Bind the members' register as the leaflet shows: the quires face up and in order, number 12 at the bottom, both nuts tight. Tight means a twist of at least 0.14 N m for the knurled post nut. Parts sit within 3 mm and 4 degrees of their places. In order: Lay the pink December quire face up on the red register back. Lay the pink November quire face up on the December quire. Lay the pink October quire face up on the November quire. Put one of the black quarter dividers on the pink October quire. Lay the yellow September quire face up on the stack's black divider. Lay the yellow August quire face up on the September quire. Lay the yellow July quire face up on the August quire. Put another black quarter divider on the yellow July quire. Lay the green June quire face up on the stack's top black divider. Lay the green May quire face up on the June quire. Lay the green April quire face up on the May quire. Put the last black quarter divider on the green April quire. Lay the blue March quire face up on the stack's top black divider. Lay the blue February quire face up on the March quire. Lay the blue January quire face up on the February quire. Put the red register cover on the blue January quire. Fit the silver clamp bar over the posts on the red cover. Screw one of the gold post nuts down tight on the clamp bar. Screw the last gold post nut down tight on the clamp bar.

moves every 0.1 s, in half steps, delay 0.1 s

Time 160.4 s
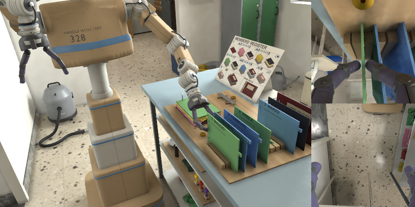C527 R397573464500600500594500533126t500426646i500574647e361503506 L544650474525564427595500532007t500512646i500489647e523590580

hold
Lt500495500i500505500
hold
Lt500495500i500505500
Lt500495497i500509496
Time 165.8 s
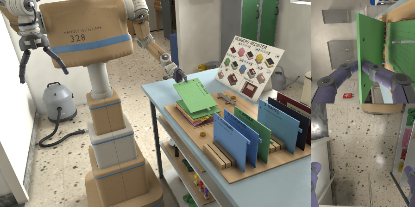C527 R397573465500600500594500533126t500426646i500574647e362503506 L531637566528500404500600500000t500505644i500491647e477597661

L515518492499508504500
L507526496
L500532500
L499534501
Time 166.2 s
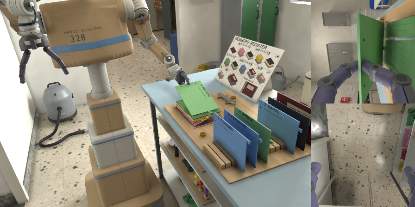C527 R397573464500600500594500533126t500426646i500574647e362503506 L534641565524500403498600499000t500505644i500492647e482599659

L497526500
L499512501
Li500544462
hold
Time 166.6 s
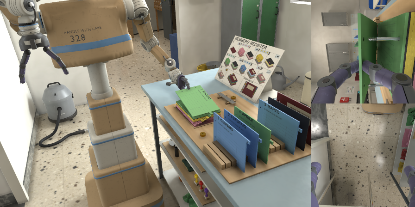C527 R397573465500600500594500533126t500426646i500574647e362503506 L534647565524500403498600499000t500505644i500492647e484601656

hold
L497500500
L497504500499500501500
L499506501
L499506501
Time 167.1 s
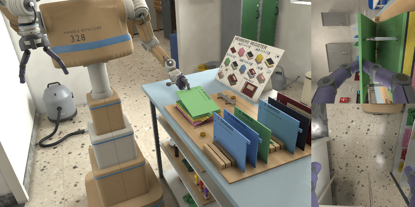C527 R397573465500600500594500533126t500426646i500574647e362503506 L534647565524500403498600499000t500505644i500492647e484601655

L497506500
L497504500
L499502501
hold
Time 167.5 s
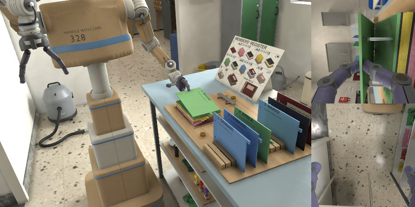C527 R397573465500600500594500533126t500426646i500574647e362503506 L534649565524499403497600499000t500506644i500492647e485602654

hold
hold
L497506500507502501500t500488494i500526485
L499516499513502504500t500499500i500501500
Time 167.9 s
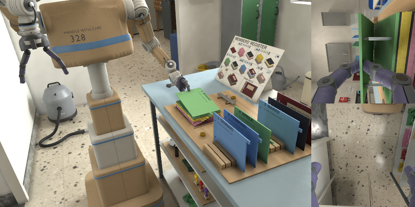C527 R397573465500600500594500533126t500426646i500574647e362503506 L534650565524499403497600499000t500506644i500492647e485602654

L500512497523500508500t500502500i500498500
L500504494531500510500t500502500i500497500
L500500494536500512500
L499498499534500513500
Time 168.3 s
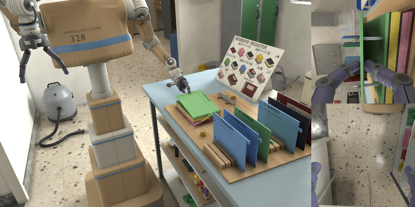C527 R397573465500600500594500533126t500426646i500574647e362503506 L534653564523516404492599514003t500508645i500489647e485599657

L496498504531500510500t500500499
L495498511526500508500
L492500520
L491500524504500501500
